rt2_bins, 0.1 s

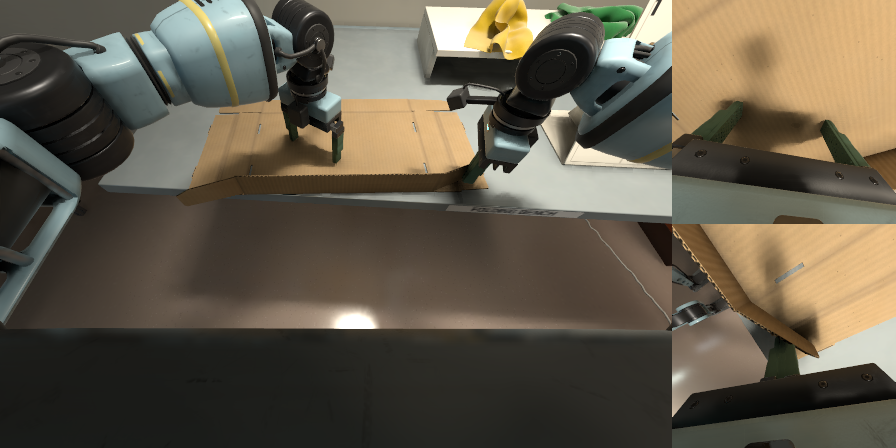R 522 -260 31, 0 0 -100, 97 -26 0, 0. L 624 48 15, 1 0 -100, -58 -82 0, 110. Base. Head 0 60. Camera 211 0 385, 50 0 -87, 0 -100 0

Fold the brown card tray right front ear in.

0 138 136 128 128 128 128 254 128 128 128 128 128 128 0 128 128 128 128 128
